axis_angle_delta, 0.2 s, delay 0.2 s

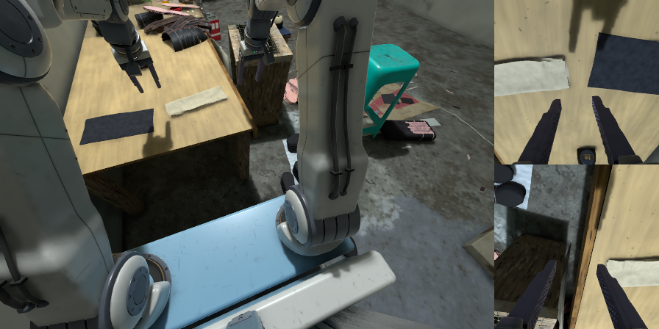R 799 -241 512, 26 4 -97, -3 100 3, 58. L 828 92 544, 31 5 -95, -14 99 0, 44. Camera 225 -24 899, 50 -18 -84, -34 -94 0

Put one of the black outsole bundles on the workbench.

right position: -6.6 -10.5 -0.5; rotation: -0.02 0.87 -0.49 14.4; gripper: 6.5
left position: -2.6 5.0 2.2; rotation: -0.12 0.95 -0.30 8.1; gripper: 4.8
